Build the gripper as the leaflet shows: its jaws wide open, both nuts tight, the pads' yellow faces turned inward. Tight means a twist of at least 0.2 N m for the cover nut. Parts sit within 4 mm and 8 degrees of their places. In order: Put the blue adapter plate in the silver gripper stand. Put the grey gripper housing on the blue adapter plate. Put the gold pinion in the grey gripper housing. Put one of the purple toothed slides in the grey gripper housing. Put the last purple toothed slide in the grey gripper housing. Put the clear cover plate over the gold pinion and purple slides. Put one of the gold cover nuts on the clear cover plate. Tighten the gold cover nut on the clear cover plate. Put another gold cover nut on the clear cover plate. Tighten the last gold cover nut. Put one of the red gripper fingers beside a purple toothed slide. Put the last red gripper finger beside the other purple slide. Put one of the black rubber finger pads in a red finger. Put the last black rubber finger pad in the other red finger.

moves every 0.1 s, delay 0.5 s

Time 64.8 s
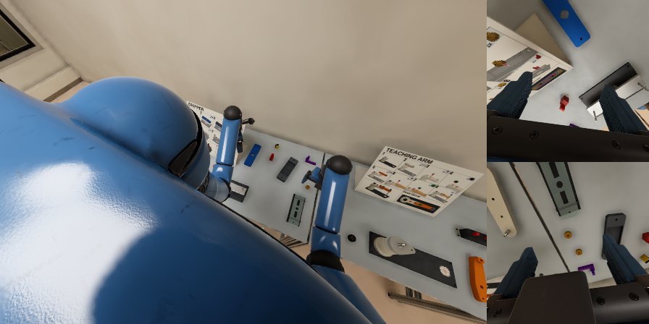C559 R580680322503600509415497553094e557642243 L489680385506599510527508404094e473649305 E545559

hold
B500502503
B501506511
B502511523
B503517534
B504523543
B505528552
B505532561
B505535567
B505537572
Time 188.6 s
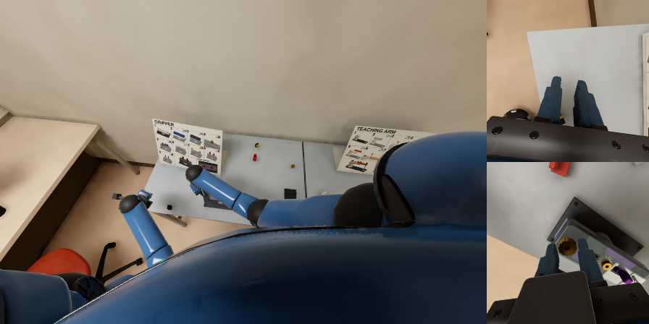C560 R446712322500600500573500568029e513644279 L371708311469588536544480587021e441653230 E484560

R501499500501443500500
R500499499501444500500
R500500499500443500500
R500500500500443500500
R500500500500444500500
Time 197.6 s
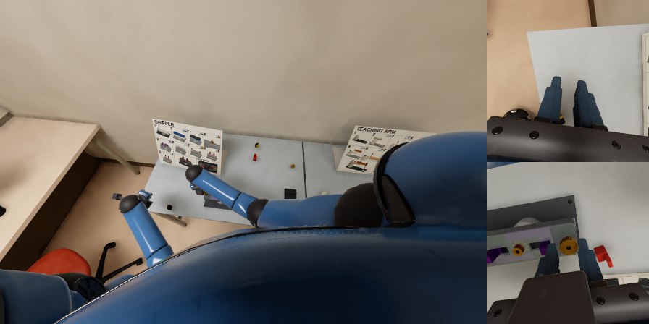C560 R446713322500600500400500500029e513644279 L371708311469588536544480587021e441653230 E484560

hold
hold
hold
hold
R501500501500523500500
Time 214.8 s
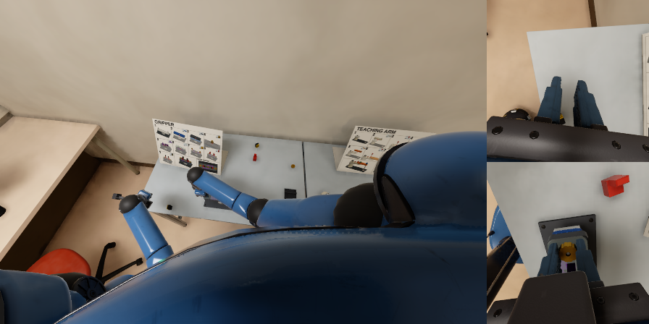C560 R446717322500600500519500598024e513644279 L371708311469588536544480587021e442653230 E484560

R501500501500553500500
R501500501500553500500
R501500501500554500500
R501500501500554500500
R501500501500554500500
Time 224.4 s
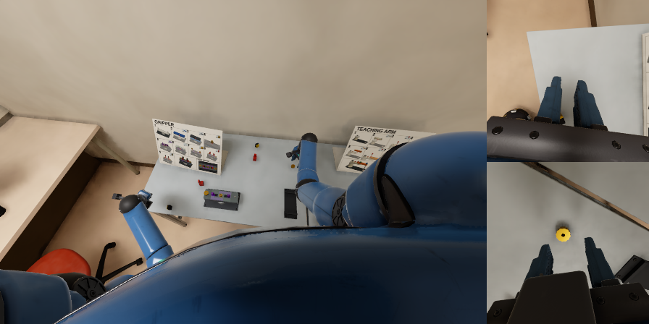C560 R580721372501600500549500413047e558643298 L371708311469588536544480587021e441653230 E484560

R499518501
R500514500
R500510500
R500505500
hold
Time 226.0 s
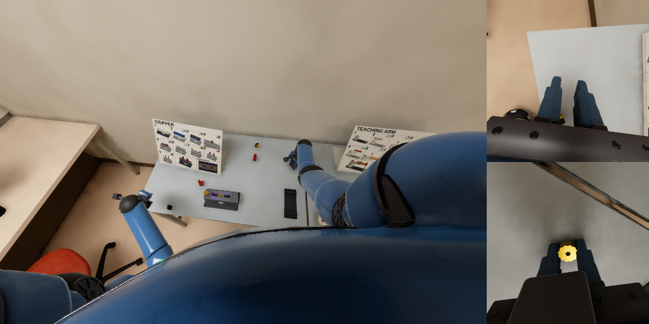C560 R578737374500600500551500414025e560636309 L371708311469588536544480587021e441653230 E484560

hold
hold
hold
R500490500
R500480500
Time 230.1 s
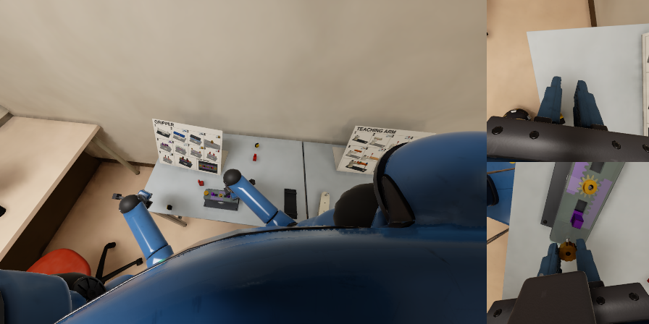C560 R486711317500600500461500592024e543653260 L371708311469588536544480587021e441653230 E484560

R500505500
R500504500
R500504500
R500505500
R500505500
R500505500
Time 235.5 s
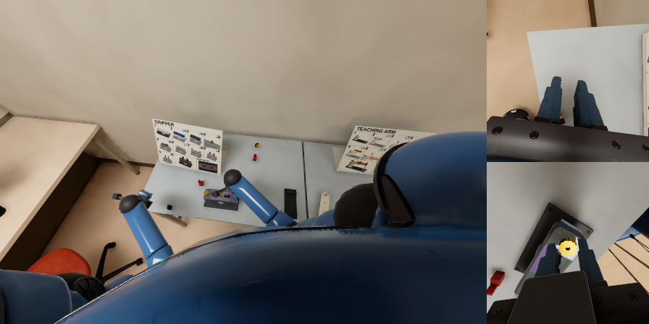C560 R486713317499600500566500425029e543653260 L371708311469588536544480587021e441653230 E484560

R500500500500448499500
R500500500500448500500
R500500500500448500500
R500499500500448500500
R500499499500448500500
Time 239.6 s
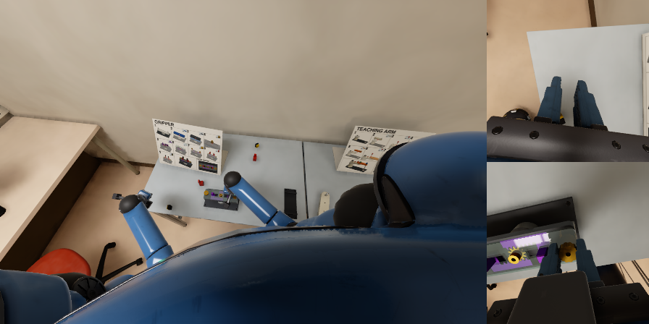C560 R486717317500600500597500474024e543653261 L371708311469588536544480587021e441653230 E484560

R501501500500557500500
R501501500500552500500
R501501500500532500500
R501501500500511500500
hold
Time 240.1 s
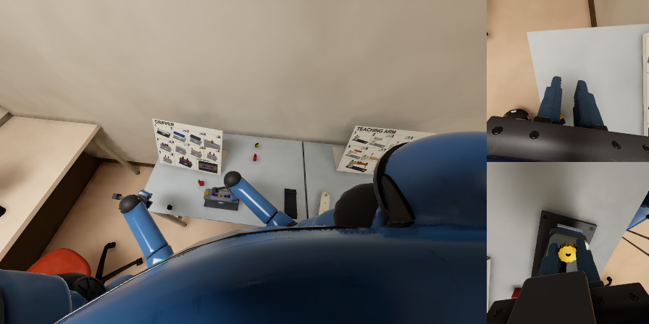C560 R486717317500600500521500402024e543653261 L371708311469588536544480587021e442653230 E484560

hold
R501501499500500500515
R501501499500500500505
hold
hold
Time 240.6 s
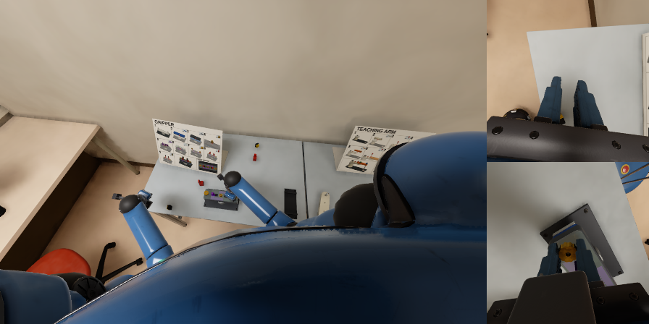C560 R486717317500600500451500413024e543653261 L371708311469588536544480587021e441653230 E484560

R500497500500487500500
R500493500500465500500
R500491501500450500500
R500491500500446500500
R500492500500446500500
R500496500500447500500
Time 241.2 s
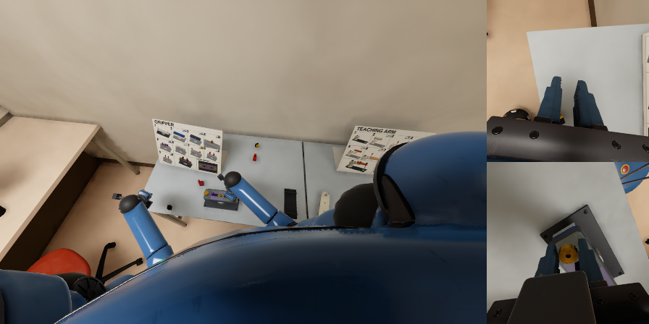C560 R486717316500600500453500412029e543653261 L371708311469588536544480587021e441653230 E484560

R500499500500448500500
R500500500500448500500
R500500500500448500500
R500500500500448500500
R500500500500448500500
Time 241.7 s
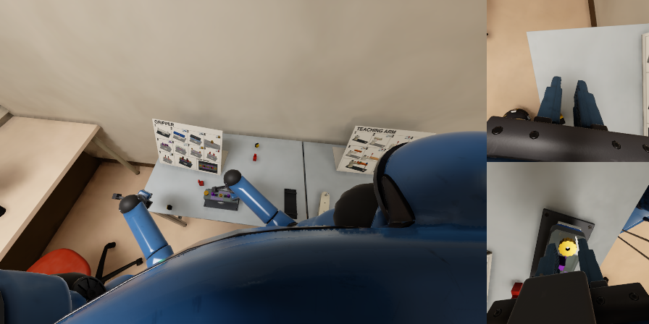C560 R486713317500600500553500415029e543653261 L371708311469588536544480587021e441653230 E484560

R500500500500448500500
R500500500500448500500
R500500500500448500500
R500500500500448500500
R500500500500448500500
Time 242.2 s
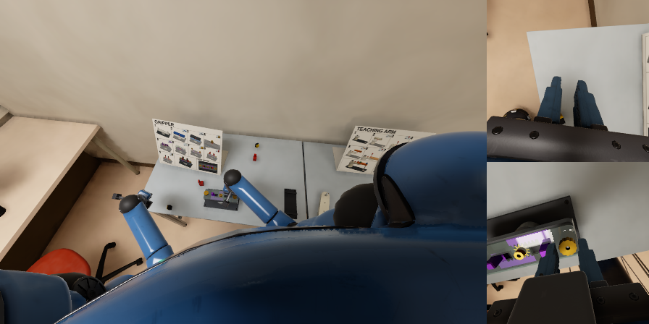C560 R486713317500600500599500489029e543653261 L371708311469588536544480587021e441653230 E484560

R500499500501448500500
R500499500501448500500
R500500500500448500500
R500500500500448499500
R500500500500448499500
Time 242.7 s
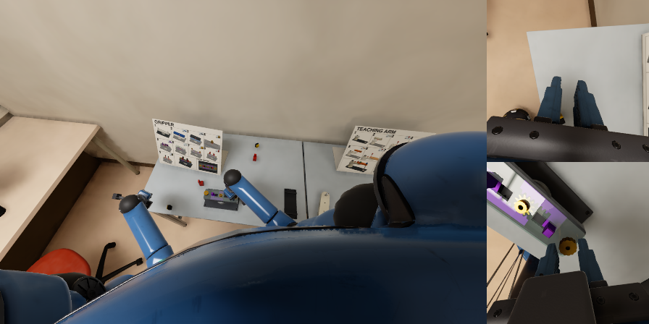C560 R486713317500600500562500578029e543653261 L371708311469588536544480587021e441653230 E484560

R500500500500447500500
R500500500500448500500
R500500499500448500500
R500504499500448500500
R500511500500450500500
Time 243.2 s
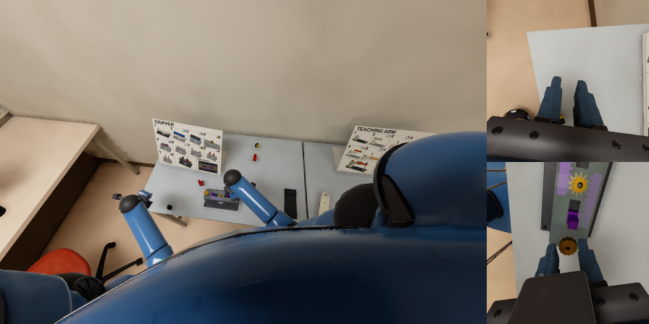C560 R486713317500600500468500595029e543653261 L371708311469588536544480587021e441653230 E484560

R501513500500462500470
R500506500500482500500
R500501500
hold
hold
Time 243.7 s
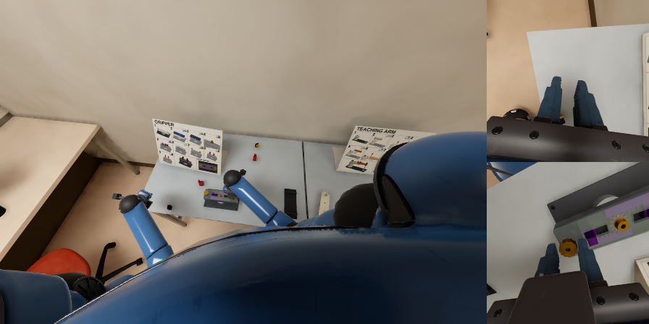C560 R486714317500600500403500524029e543653261 L371708311469588536544480587021e441653230 E484560

hold
hold
hold
R500500500500524500500
R500500500500548500500
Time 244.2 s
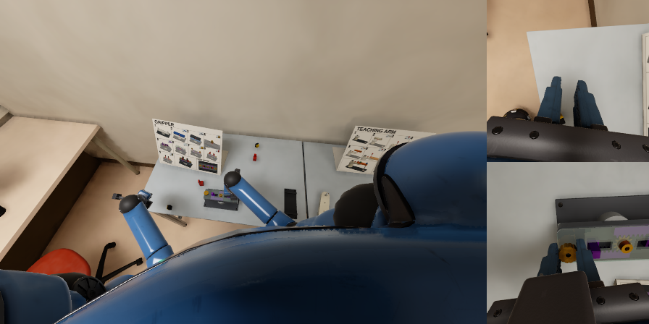C560 R486717317500600500400500499024e543653261 L371708311469588536544480587021e441653230 E484560

R500500500500556500500
R500500500500557500500
R500500500500557500500
R500500500500557500500
R500500500500556500500
R500500500500556500500
R500500500500557500500
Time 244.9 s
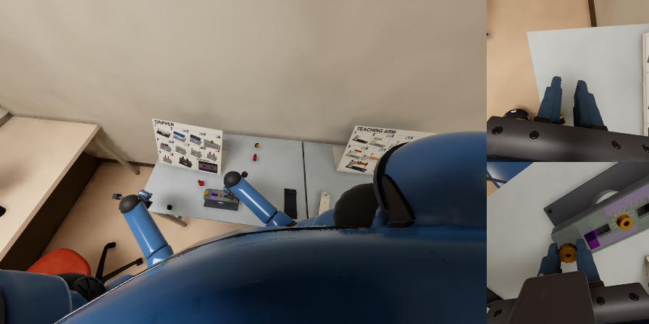C560 R486717317500600500416500554024e543653261 L371708311469588536544480587021e441653230 E484560

R500500500500557500500
R500500500500556500500
R500500500500557500500
R500500500500557500500
R500500500500556500500
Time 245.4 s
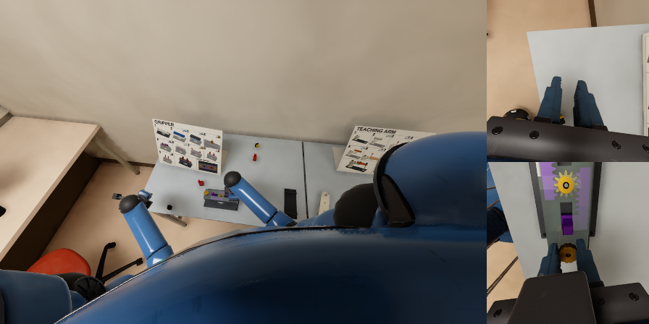C560 R486717317500600500509500600024e543653261 L371708311469588536544480587021e441653230 E484560

R500500500500557500500
R500500500500557500500
R501500500500556500500
R501500500500557500500
R500500500500557500500
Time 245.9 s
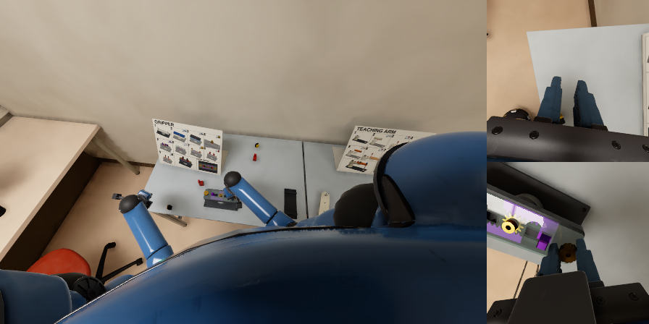C560 R486717317500600500593500538024e543653261 L371708311469588536544480587021e441653230 E484560

R500500500500556500500
R500500500500557500500
R500500500500557500500
R500500500500557500500
R500500500500553500500
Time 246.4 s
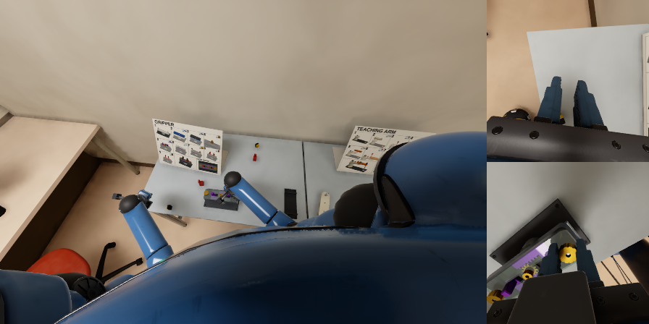C560 R486717317500600500576500435024e543653261 L371708311469588536544480587021e442653230 E484560

R501500500500533500500
R501500500500511500500
hold
hold
R500500500500500500514
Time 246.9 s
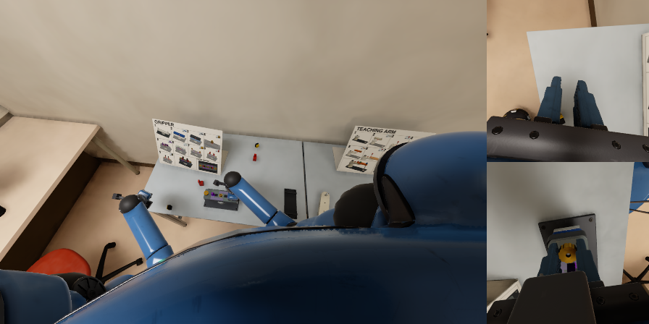C560 R486717317500600500478500402024e543653261 L371708311469588536544480587021e441653230 E484560

R500500500500500500505
hold
hold
hold
hold
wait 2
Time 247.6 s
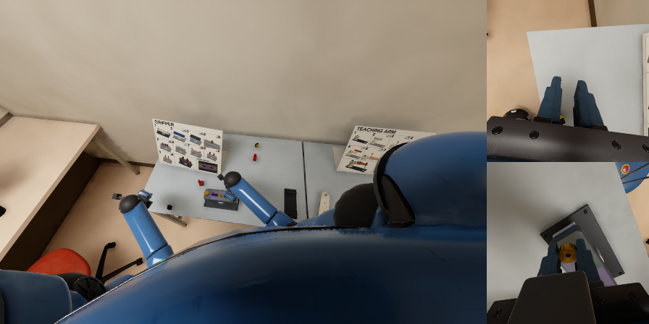C560 R486717317500600500451500413024e543653261 L371708311469588536544480587021e441653230 E484560

hold
hold
R500498500500487500500
R500494500500465500500
R501490499500451500500
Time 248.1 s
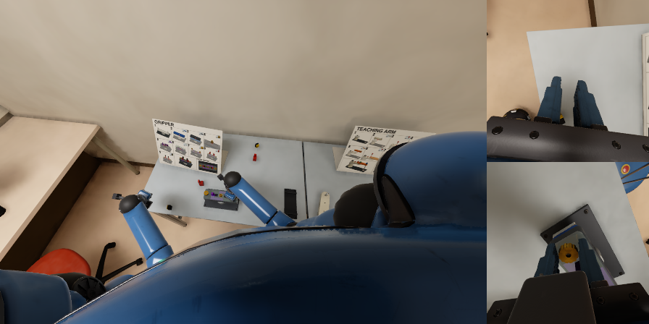C560 R486717317500600500451500413029e543653261 L371708311469588536544480587021e441653230 E484560

R501490499500447500500
R500492500500446500500
R500497500500447500500
R500499500500447500500
R500500500500448500500
R500500500500448500500
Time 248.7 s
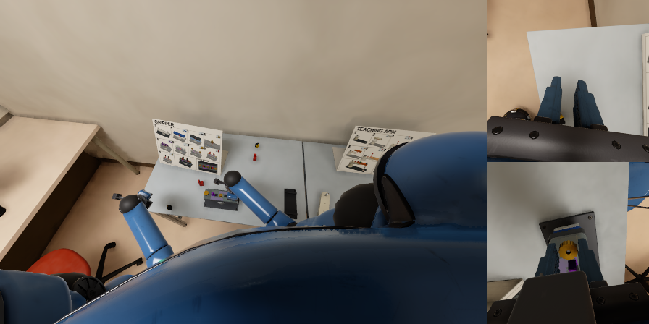C560 R486715316500600500494500400029e543653260 L371708311469588536544480587021e441653230 E484560

R500500500500448499500
R500500500500448499500
R500499500500448500500
R500499500500448500500
R500500500500448500500
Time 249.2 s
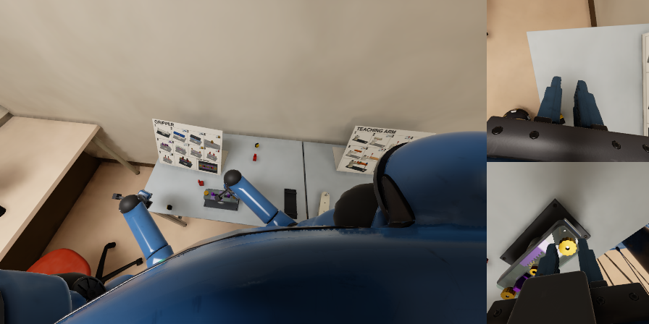C560 R486713316499600500582501443029e543653260 L371708311469588536544480587021e441653230 E484560

R500500500500448500500
R500500500500448500500
R500500500500448500500
R500500500500448500500
R500500500500448500500
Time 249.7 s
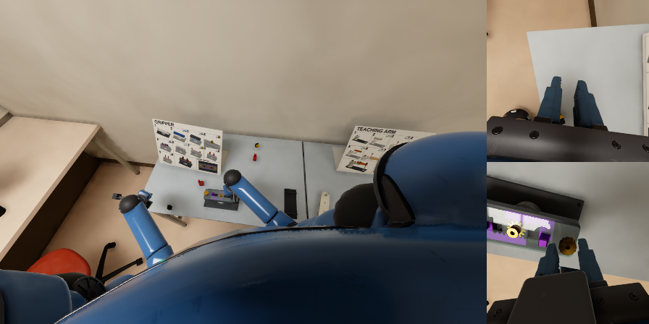C560 R486713317500600500592500538029e543653260 L371708311469588536544480587021e441653230 E484560

R500500500500448500500
R500499500501448500500
R500499500501448500500
R500500499500448499500
R500500500500448499500
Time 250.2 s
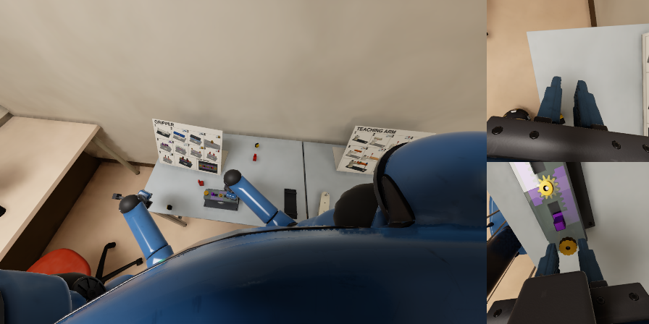C560 R486713317500600500517500599029e543653261 L371708311469588536544480587021e441653230 E484560

R500504500500448500500
R500512500500449500500
R501514500500462500470
R500507500500482500500
hold
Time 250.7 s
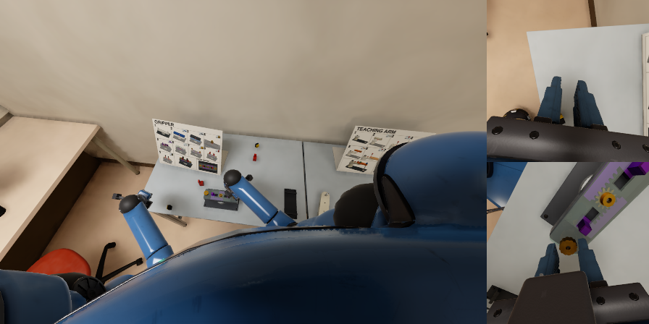C560 R486713317500600500426500568029e543653261 L371708311469588536544480587021e441653230 E484560

hold
hold
hold
hold
hold
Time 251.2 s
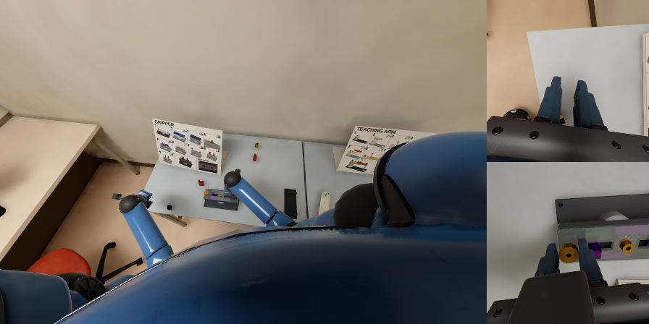C560 R486717317500600500400500499029e543653261 L371708311469588536544480587021e441653230 E484560

R500499500500524500500
R500499500500549500500
R500499500500556500500
R500499500500556500500
R500499500500557500500
R500499500500557500500
R500499500501557500500
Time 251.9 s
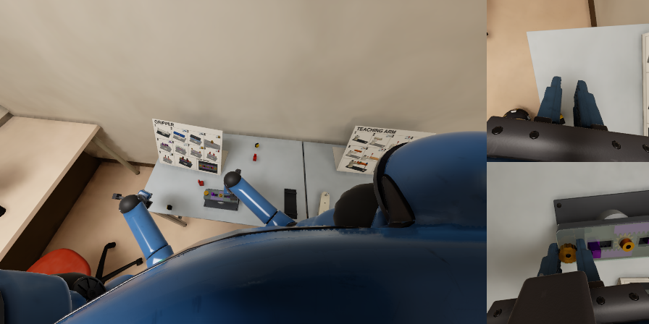C560 R486717317500600500401500514024e543653261 L371708311469588536544480587021e441653230 E484560

R500499500501557500500
R500499500500557500500
R500499500500557500500
R500499500501556500500
R500499500501556500500
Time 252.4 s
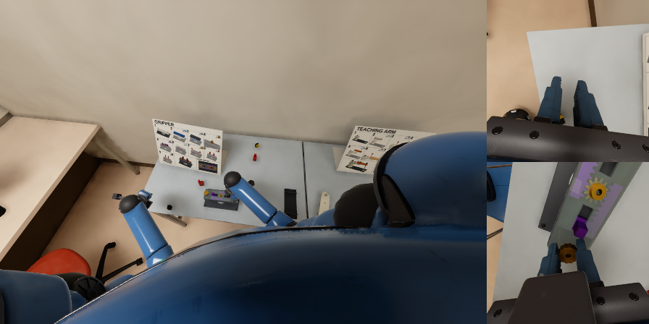C560 R486717317500600500477500597024e543653261 L371708311469588536544480587021e441653230 E484560

R500499500500557500500
R500499500500557500500
R500499500500557500500
R500499500500557500500
R500499500500556500500
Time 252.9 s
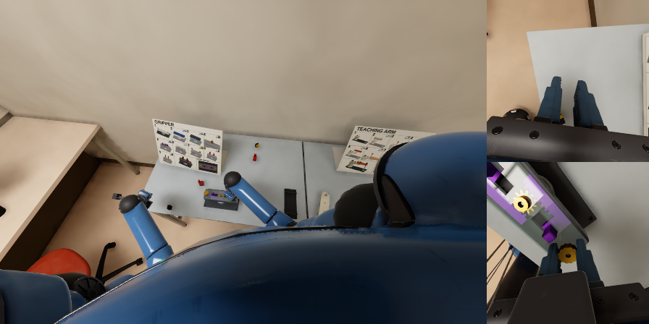C560 R486717317500600500568500573024e543653261 L371708311469588536544480587021e441653230 E484560

R500500500500557500500
R500500500500557500500
R501500500500557500500
R501500500500556500500
R500500500500556500500
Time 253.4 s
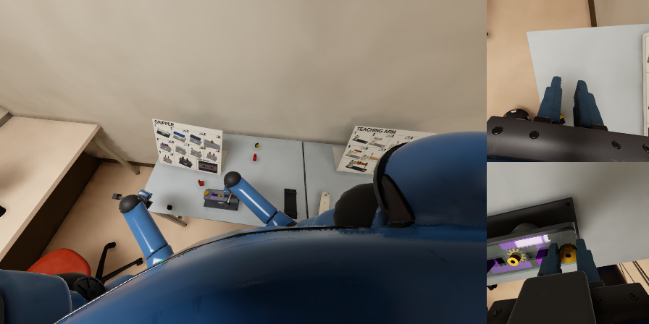C560 R486717317500600500593500463024e543653261 L371708311469588536544480587021e441653230 E484560

R500500500500557500500
R500500500500553500500
R500500500500532500500
R500500500500511500500
hold
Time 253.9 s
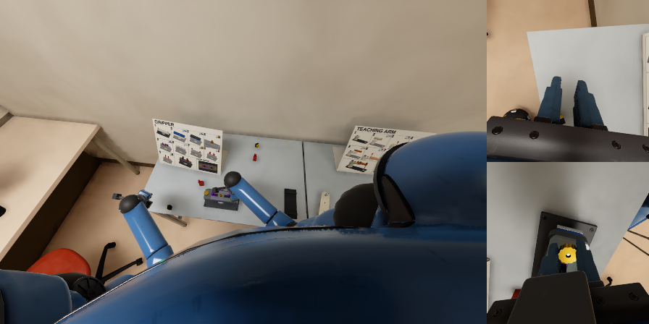C560 R486717317500600500521500402024e543653261 L371708311469588536544480587021e441653230 E484560

hold
R501500500500500500514
R501500500500500500505
hold
hold
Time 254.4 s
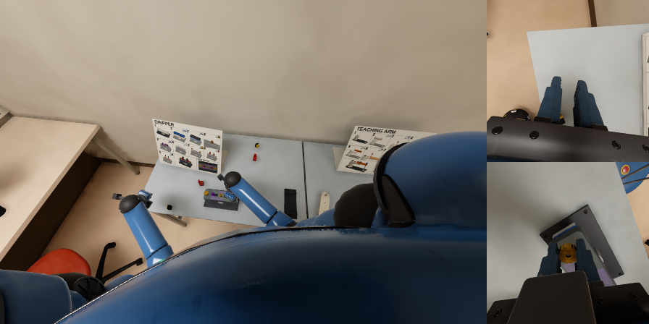C560 R486718317500600500451500413024e543653261 L371708311469588536544480587021e441653230 E484560

hold
R500499500
R500499500500496500500
R499495500500477500500
R499491500500456500500
R500489499500447500500
R501490499500446500500
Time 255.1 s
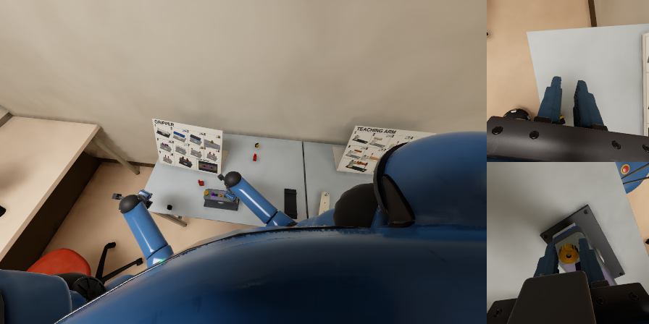C560 R486718317500600500451500413029e543653261 L371708311469588536544480587021e441653230 E484560

R501494500500446500500
R500499500500448500500
R500500500500448500500
R500500500500448500500
R500500500500448500500
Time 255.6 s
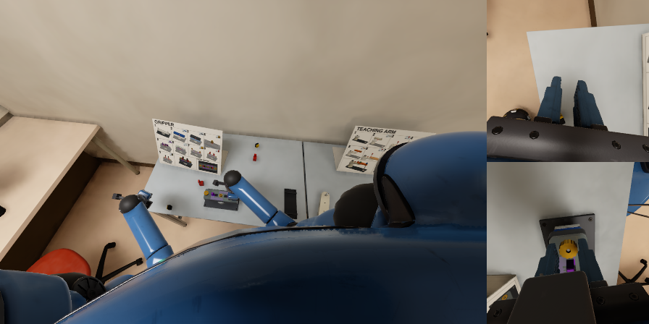C560 R486714317500600500504500400029e543653261 L371708311469588536544480587021e441653230 E484560

R500500500500448500500
R500499500500448500500
R500499500500448500500
R500500500500448500500
R500500500500448500500
